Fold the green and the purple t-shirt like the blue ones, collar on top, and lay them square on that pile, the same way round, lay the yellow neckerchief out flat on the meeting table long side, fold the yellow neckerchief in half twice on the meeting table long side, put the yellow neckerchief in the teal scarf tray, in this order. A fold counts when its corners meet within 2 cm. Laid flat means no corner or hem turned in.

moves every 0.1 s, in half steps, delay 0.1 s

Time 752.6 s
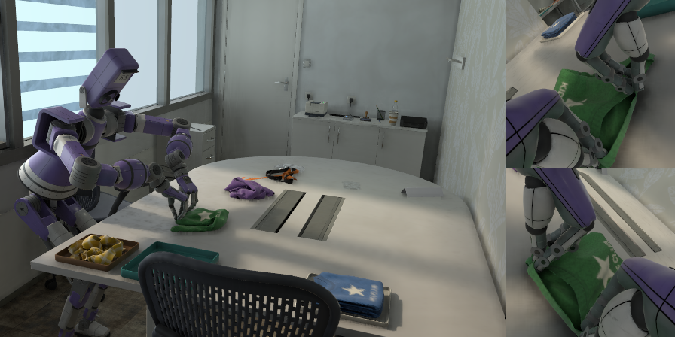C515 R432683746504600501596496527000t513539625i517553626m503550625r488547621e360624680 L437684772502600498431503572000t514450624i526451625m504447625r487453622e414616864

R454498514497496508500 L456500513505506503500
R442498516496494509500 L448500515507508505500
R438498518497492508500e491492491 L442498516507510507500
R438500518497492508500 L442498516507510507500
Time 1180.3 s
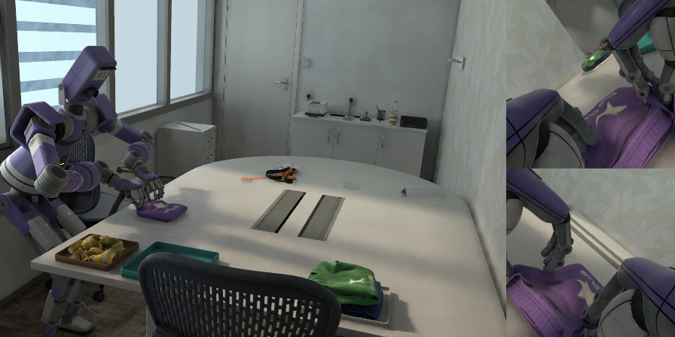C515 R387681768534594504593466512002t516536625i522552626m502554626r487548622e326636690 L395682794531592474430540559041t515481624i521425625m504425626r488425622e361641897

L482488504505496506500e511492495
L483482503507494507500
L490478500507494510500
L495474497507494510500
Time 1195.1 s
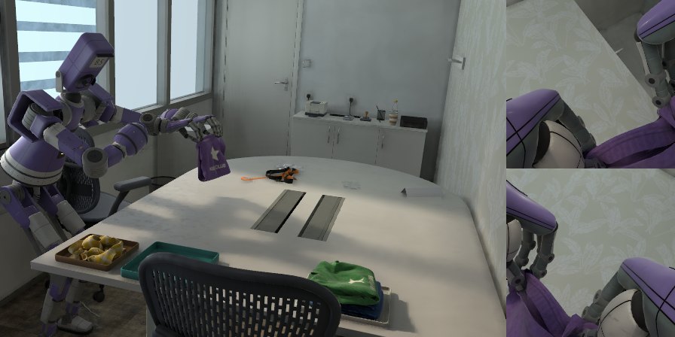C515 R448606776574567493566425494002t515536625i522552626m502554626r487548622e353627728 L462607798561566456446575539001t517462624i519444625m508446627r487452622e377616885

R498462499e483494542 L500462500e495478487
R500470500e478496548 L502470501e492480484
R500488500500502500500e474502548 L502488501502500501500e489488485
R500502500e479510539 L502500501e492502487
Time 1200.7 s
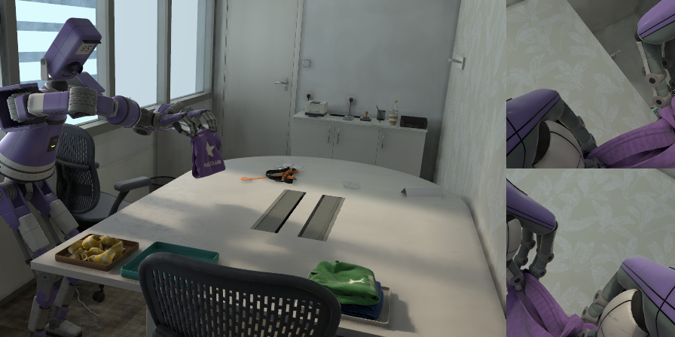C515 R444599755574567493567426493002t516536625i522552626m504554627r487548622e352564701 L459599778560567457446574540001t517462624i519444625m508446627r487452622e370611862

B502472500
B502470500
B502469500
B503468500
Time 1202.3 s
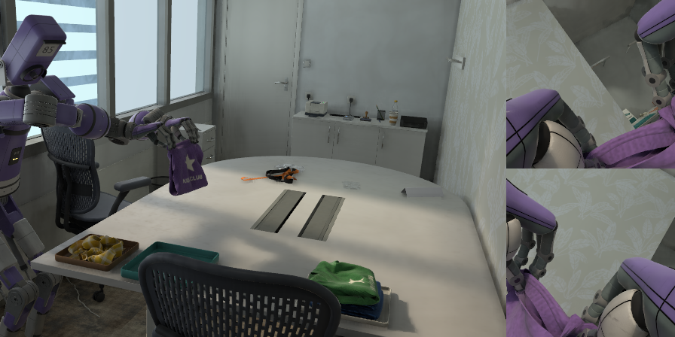C515 R432599694574567493567426493002t516536625i522552626m504554627r487548622e340564641 L446599717560567457446574540001t517462624i519444625m508446627r487452622e358611802

L500500500 B503460500
B503459500
B503460500
B503461500
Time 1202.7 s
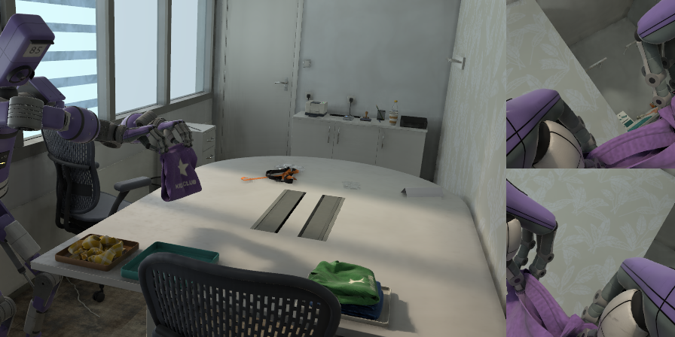C515 R428599679574567493567426493002t516536625i522552626m504554627r487548622e336564623 L443599702560567457446574540001t517462624i519444625m508446627r487452622e354611784

B503461501
B503461501
B503462500
B503461499
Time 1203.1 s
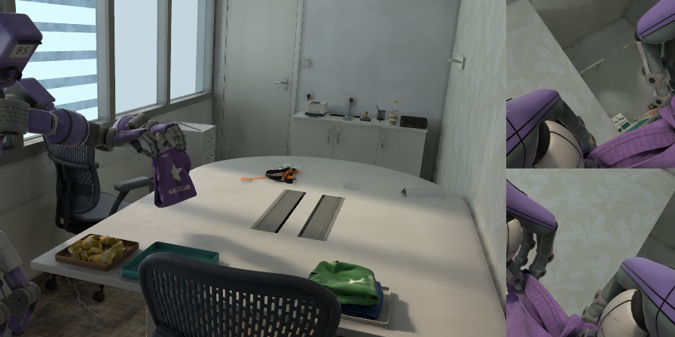C515 R425599661574567493567426494002t516536625i522552626m504554627r487548622e333564607 L439599683560567457446574540001t517462624i519444625m508446627r487452622e351611768

B503462500
B503465500
B503465500
B503466500
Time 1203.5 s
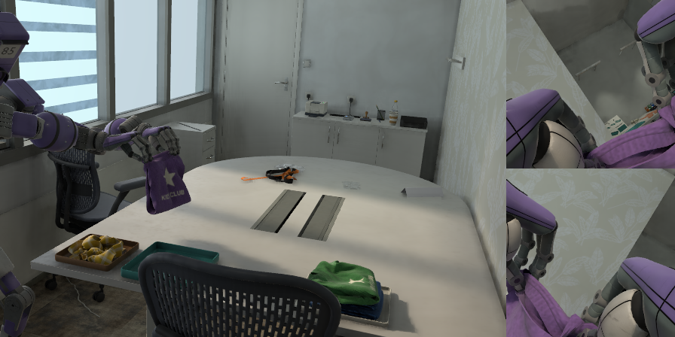C515 R422599646574567493567426493002t516536625i522552626m504554627r487548622e330564590 L436599668560567457446574540001t517462624i519444625m508446627r487452622e348611751

B502466500
B502468500
B502470500
B503471500
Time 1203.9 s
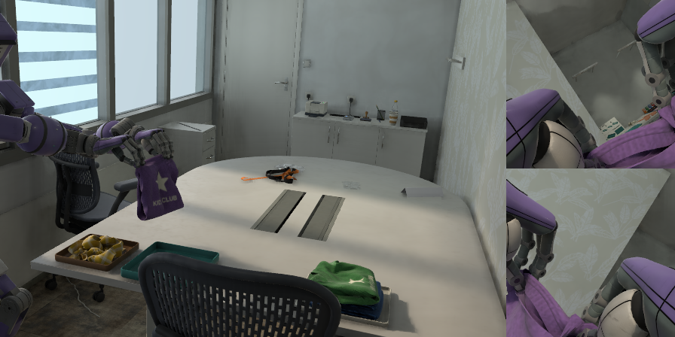C515 R418599630574567493567426493002t516536625i522552626m504554627r487548622e327564576 L433599652561567457446574540001t517462624i519444625m508446627r487452622e345611737

B502472500
B502474500
B502475500
B502476500
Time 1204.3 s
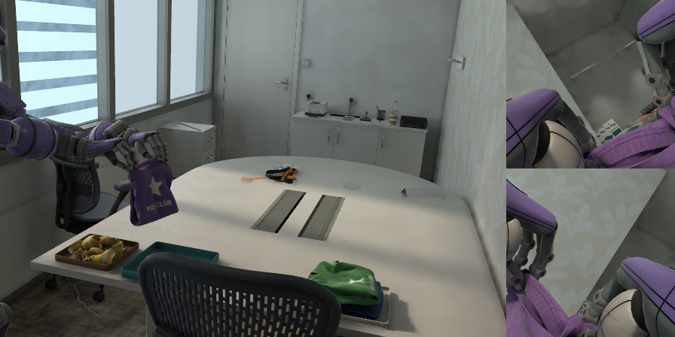C515 R416599618574567493567426493002t516536625i522552626m504554627r487548622e324564564 L431599641560567457446574540001t517462624i519444625m508446627r487452622e342611725

B502478500
B502481500
B501482500
B501484500
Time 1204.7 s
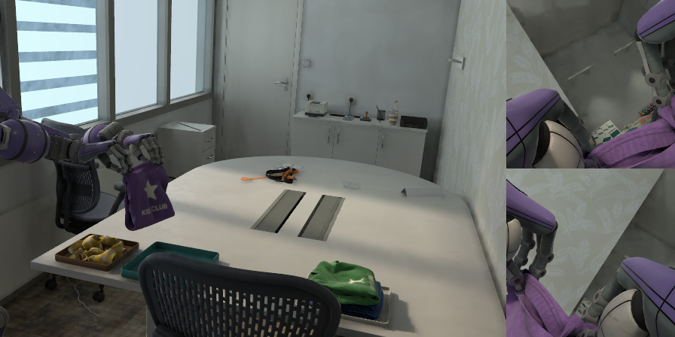C515 R414599609574567493567426493002t516536625i522552626m504554627r487548622e323564554 L429599631560567457446574540001t517462624i519444625m508446627r487452622e341611715

B501486500
B501488500
B501489500
B501491500
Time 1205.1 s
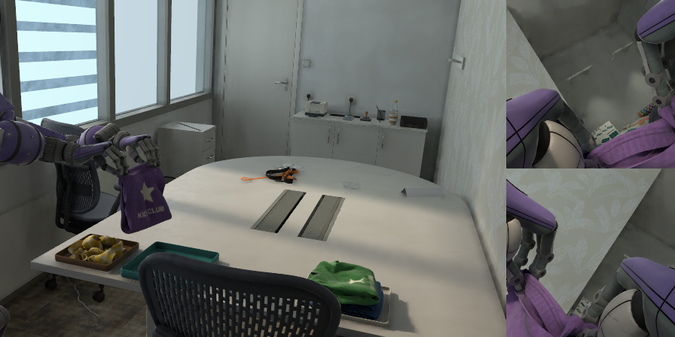C515 R413599603574567493567426493002t516536625i522552626m504554627r487548622e321564548 L428599626560567457446574540001t517462624i519444625m508446627r487452622e339611709

B500493500
B500496500
B500498500
B501498500
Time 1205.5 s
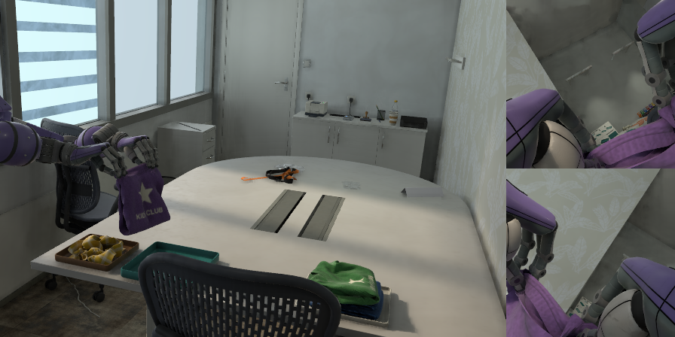C515 R412599600574567493567426493002t516536625i522552626m504554627r487548622e320564545 L427599623560567457446574540001t517462624i519444625m508446627r487452622e339611706

B506494500
B514488501
B523481501
B530475500
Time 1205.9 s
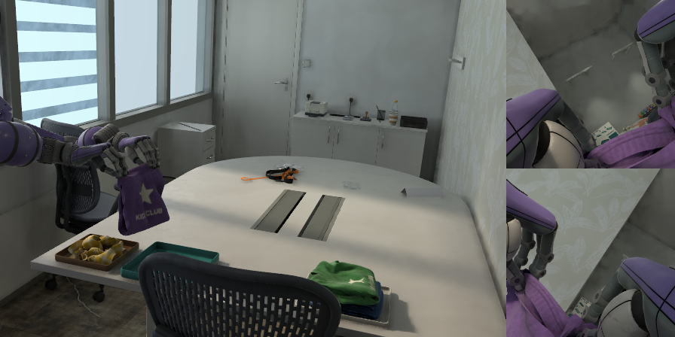C515 R415598597574567493566426494002t516536625i522552626m504554627r487548622e323564541 L430598619561567457446574539001t517462624i519444625m508446627r487452622e340611703

B534470500
B537468501
B538467501
B538468501
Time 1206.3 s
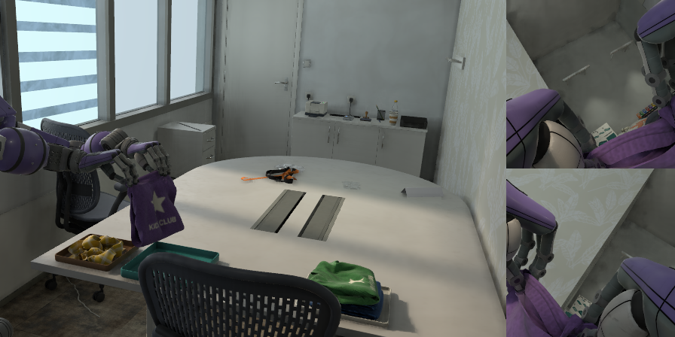C515 R427599580574567493567426494002t516536625i522552626m504554627r487548622e333564526 L441599602561567457446574539001t517462624i519444625m508446627r487452622e351611687

B535470500
B530474500
B524479500
B518485501
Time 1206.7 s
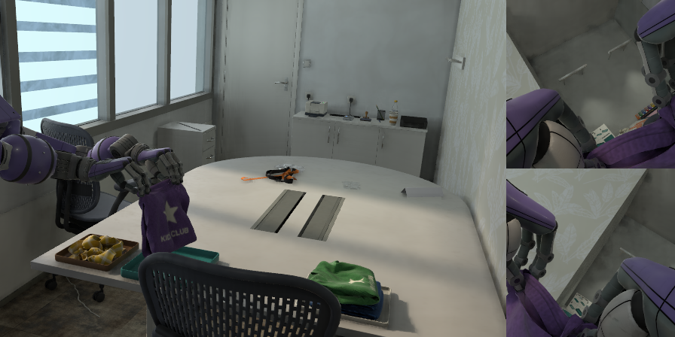C515 R438599563574567493567426494002t516536625i522552626m504554627r487548622e345564509 L453599586561567457446574539001t517462624i519444625m508446627r487452622e362611670

B509493501
B506498501
B513500503
B527500507
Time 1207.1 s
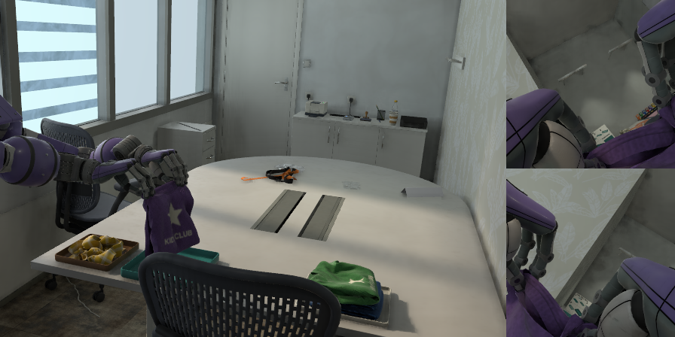C515 R441598560574567493566426494002t516536625i522552626m504554627r487548622e349564503 L456598583561567457446574539001t517462624i519444625m508446627r487452622e366611665

B541499511
B552498514
B559498515
B559499515
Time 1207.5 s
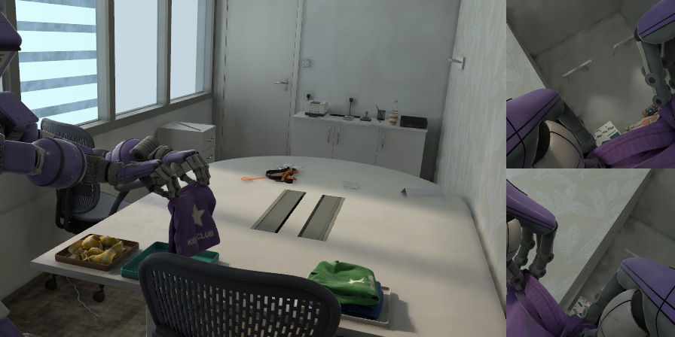C515 R460599561574567496567426496002t516536625i522552626m504554627r487548622e367564501 L474599584562567460444574537001t517462624i519444625m508446627r487452622e379611663

B555499514
B549499513
B537499510
B524499507
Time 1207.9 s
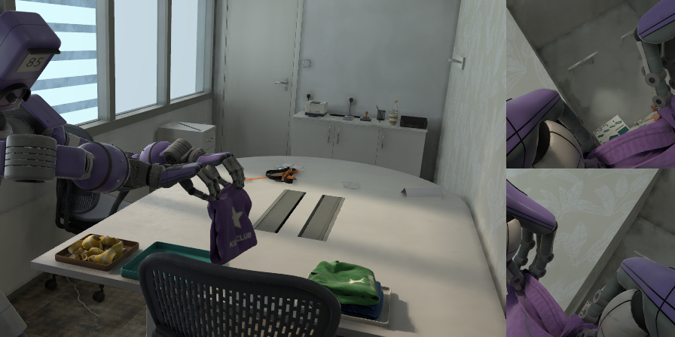C515 R484599562574567499567426499002t516536625i522552626m504554627r487548622e394564498 L497599585564567462443574535001t517462624i519444625m508446627r487452622e399611661

B510500503
B507500504
B516498509
B531497515
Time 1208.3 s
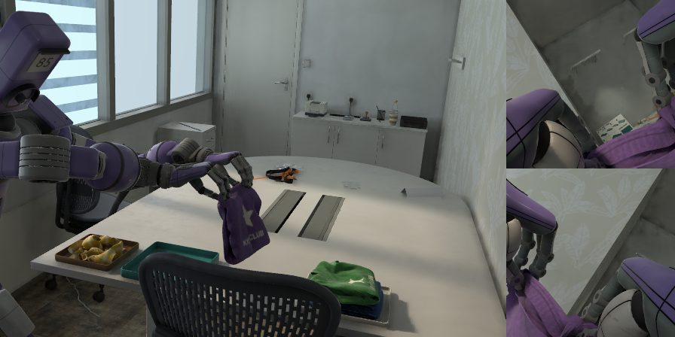C515 R489598563575567500567425500002t516536625i522552626m504554627r487548622e403564498 L501598587565567463443575534001t517462624i519444625m508446627r487452622e405611660

B544496521
B553495526
B559495529
B562495531
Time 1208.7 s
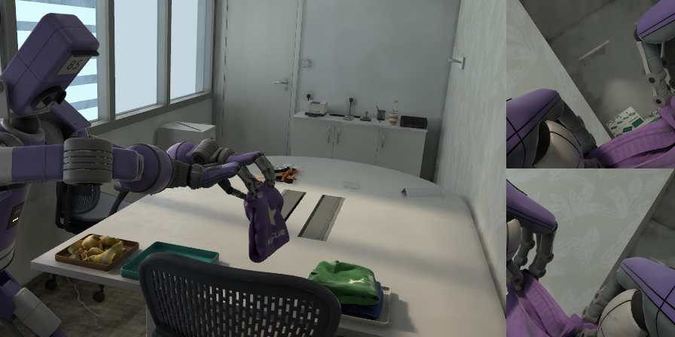C515 R509599569574567505567426505002t516536625i522552626m504554627r487548622e424564498 L520599594567567468440574530001t517462624i519444625m508446627r487452622e416611661

B562495531
B559495530
B552496526
B545496523
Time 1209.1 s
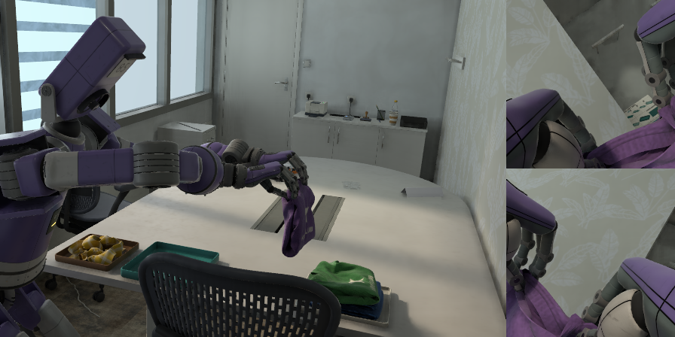C515 R535599580573567512566426511002t516536625i522552626m504554627r487548622e457564502 L544599606569567474437574524001t517462624i519444625m508446627r487452622e434611662

B534497518
B522498511
B510499504
hold
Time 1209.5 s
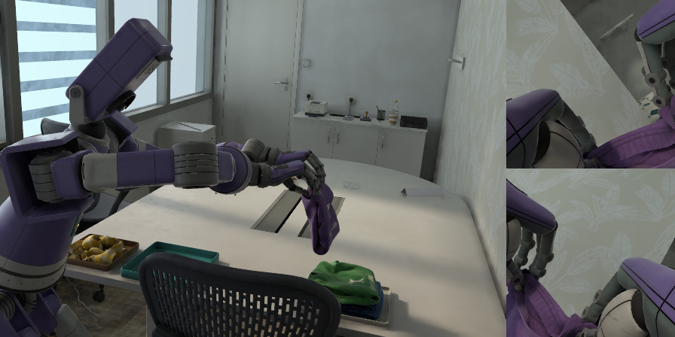C515 R548599587572567515566426514002t516536625i522552626m504554626r487548622e476564505 L555599612570567477436574521001t517462624i519444625m508446628r487452622e445611664

hold
hold
hold
hold
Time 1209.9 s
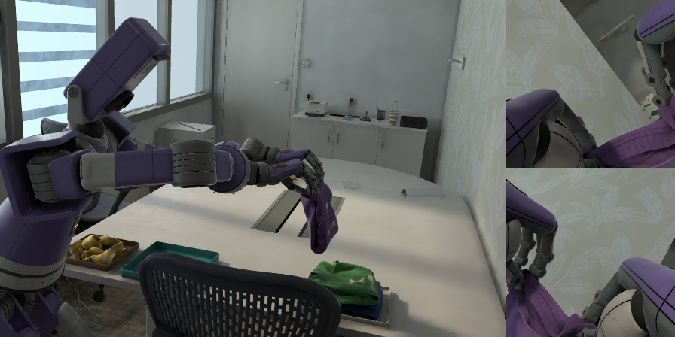C515 R547599587573567515565426514002t516536625i522552626m504554626r487548622e476564505 L554599612571567477437574521001t517462624i519444625m508446628r487452622e445611664

hold
hold
hold
hold
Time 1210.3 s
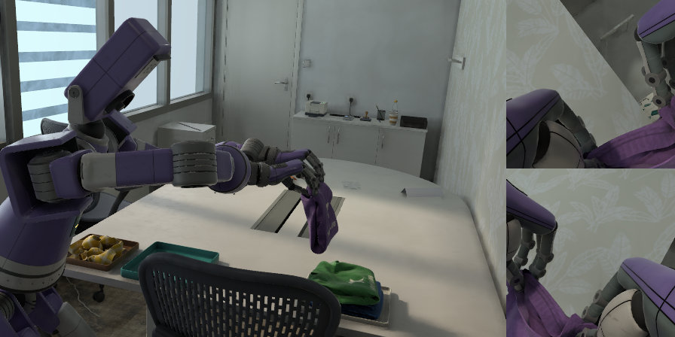C515 R547599586573567515565426514002t516536625i522552626m504554626r487548622e476564505 L554599612571567477437574521001t517462624i519444625m508446628r487452622e445611664

hold
hold
hold
B502499500
B508497500
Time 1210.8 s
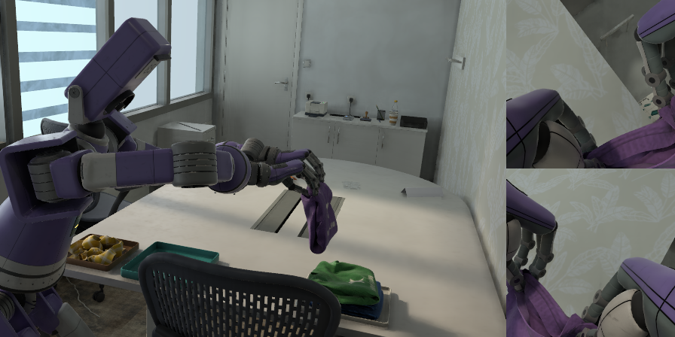C515 R547599586573567515565426514002t516536625i522552626m504554626r487548622e476564505 L555599612571567477436574521001t517462624i519444625m508446628r487452622e445611664

B515496501
B515496501
hold
hold
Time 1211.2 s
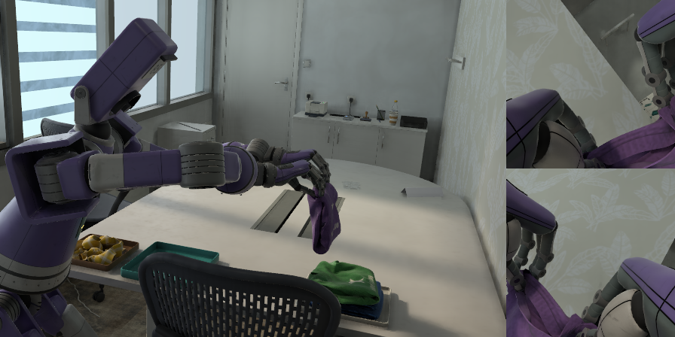C515 R553599585573567516566426514002t516536625i522552626m504554626r487548622e482564504 L560599611571567477436574521001t517462624i519444625m508446628r487452622e450611663

hold
hold
hold
hold
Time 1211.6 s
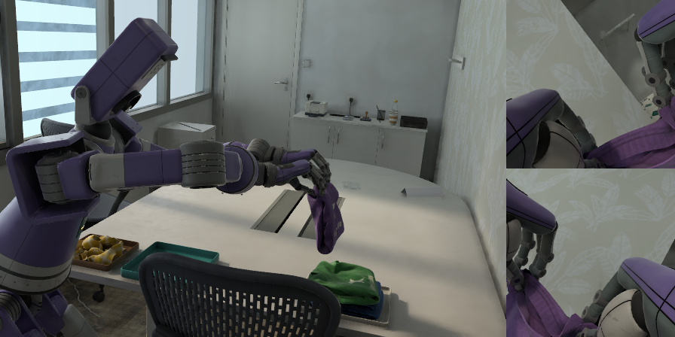C515 R552598586573567516565426514002t517536625i522552626m504554626r487548622e482564504 L559598611571567477437574521001t517462624i519444625m508446628r487452622e450611663

hold
hold
hold
hold
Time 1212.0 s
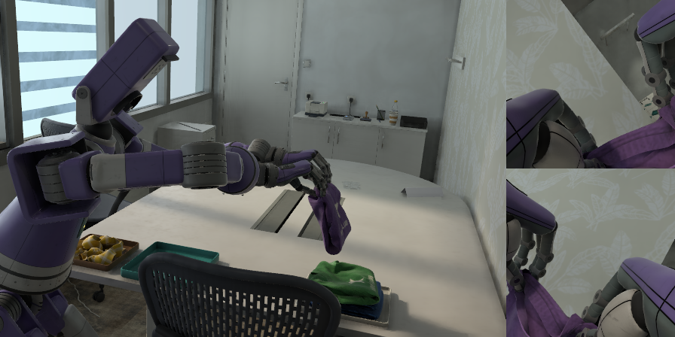C515 R552599585573567515565426514002t516536625i522552626m504554626r487548622e482564504 L559599611571567477436574521001t517462624i519444625m508446628r487452622e450611663

hold
hold
hold
hold
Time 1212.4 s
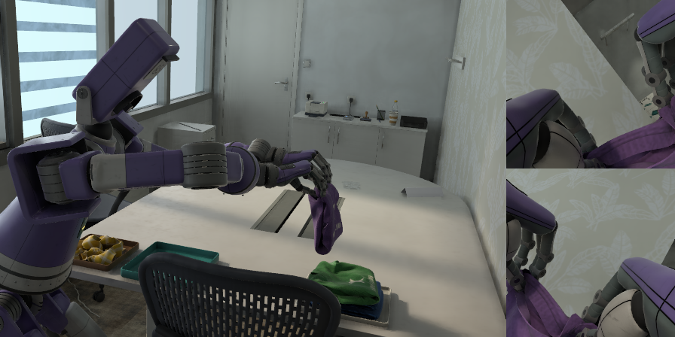C515 R552599585573567515565426514002t516536625i522552626m504554626r487548622e482564504 L560599611571567477436574521001t517462624i519444625m508446628r487452622e450611663

R514500505 L512500504
R529502508500498500500 L527500507500498500500
R539504511 L539500511500496500500
R547504509500498500500 L544502514499494502500
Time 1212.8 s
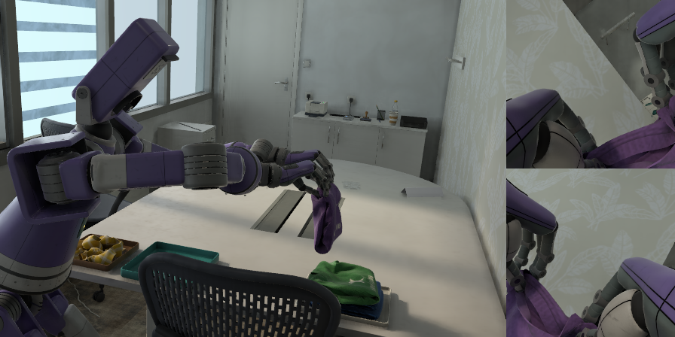C515 R555599586573567516565426514002t517536625i522552626m504554626r487548622e482565505 L562599612571567478436574521001t517462624i519444625m508446628r487452622e452610662

R550506509499496502500e503504524 L546504515499494502500
R552506510 L548506512
R550506509500498500500 L546506511500496500500
R549510507500498500500 L546508511500494500500
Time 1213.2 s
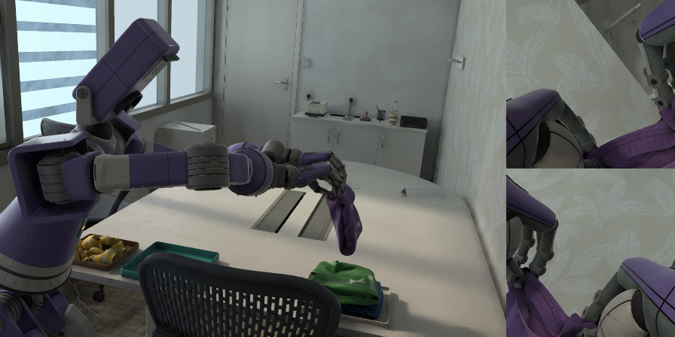C515 R566600589572568517566426516002t517536625i522552626m504554626r487548622e483567511 L573600615571568480435574519001t517462624i519444625m508446628r487452622e458607658

R545510505500496500500 L543508506500494500500
R542510503500496500500 L539510503502494501500
R539514501 L538514502500494500500
R537520499499498502500e499516529 L537518499500496500500
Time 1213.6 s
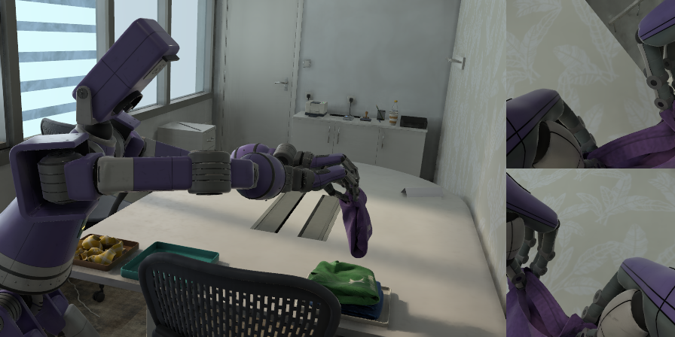C515 R576602590571568518566427517002t517536625i522552626m504554626r487547622e483572516 L582602616571568483434573516001t517462624i519444625m508446628r487452622e463605651

R537526499499496502500 L537526499500496503500
R536530501 L536530501500494500500
R536538501502498501500 L533540499500494500500
R533542499 L531542498
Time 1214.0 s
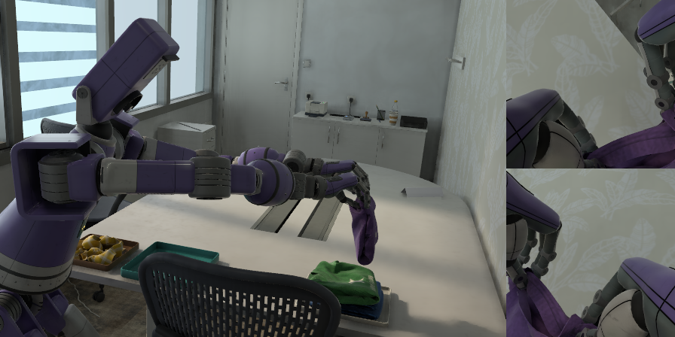C515 R583607590570569519566428519002t517536625i522552626m504554626r487547622e483577523 L589606616571569485432572514001t517462624i519444625m508446628r487452622e468603644

R524538497500498500500e491550533 L526536498502498501500
R517528497e492542526 L519526501502496501500
R508516499e493522517 L509514501
R503504500500500500500e495506507
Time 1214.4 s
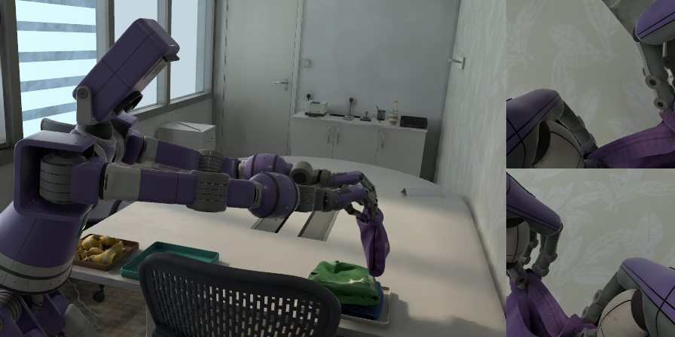C515 R590615590569570521567428520002t517536625i522552626m504554626r487547622e481587531 L595615616571570487432572513001t517462624i519444625m508446628r487452622e472600638

hold
R498502499
hold
hold
